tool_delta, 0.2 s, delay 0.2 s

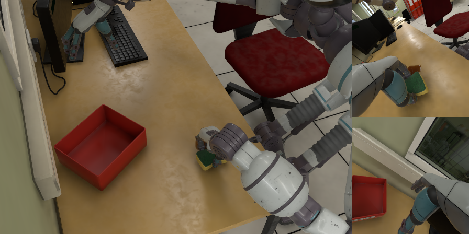R -259 798 1000, 0 100 0, -94 0 -35, 119, tips 21 -14 152, 30 130 154, 6 130 155. L 131 1084 788, 1 100 0, 41 0 -91, 42, tips 21 -26 154, 30 -88 154, 5 -88 155. Camera 1105, 1 75 66, 100 -1 0

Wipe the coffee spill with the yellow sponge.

R500500500 L501482502500500500486t501490499i500503499m500503499
